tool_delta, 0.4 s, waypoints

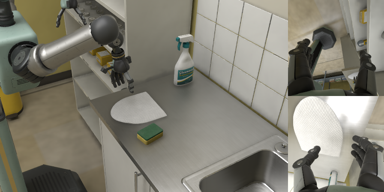R -89 880 1325, 16 99 -7, -60 15 79, 85, tips 0 -53 145, 23 51 147, 0 50 147, -23 50 147. L -406 767 1791, 2 99 -14, 100 0 8, 126, tips 0 76 145, 23 -74 147, 0 -74 147, -23 -74 147. Camera 1875, 0 58 82, 100 0 0

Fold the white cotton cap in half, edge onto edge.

R517440507532512517501t500499500i500500500m500500500r500500500 L500500500
